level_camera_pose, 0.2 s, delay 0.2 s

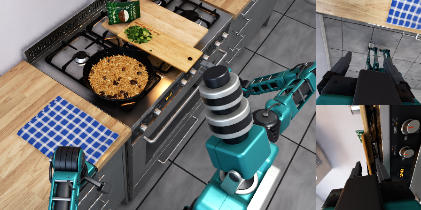R 257 1080 999, -83 0 56, 0 100 0, 42. L -167 908 344, 0 100 0, 57 0 82, 94. Camera 2038, 4 81 59, 100 -5 0
R564770500417500556500600500042 L458727336500600500557500582094

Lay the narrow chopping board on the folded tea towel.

R562770501417500556500600500039
